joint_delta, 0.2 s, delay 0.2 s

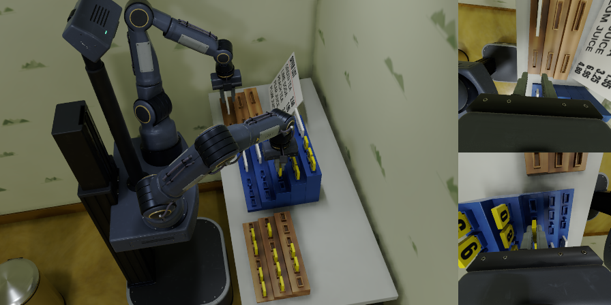R joints -7 38 19 93 -34 63 -48, 475 -80 149, 0 0 -100, -100 0 0, 7. L joints -36 5 -40 120 -20 57 -83, 344 269 183, 0 0 -100, 100 0 0, 28. Torso joints 505. Base. Camera 267 -1039 1370, 3 66 -75, 99 -13 -8

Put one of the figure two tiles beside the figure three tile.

R502508496506495486503493 B500500500
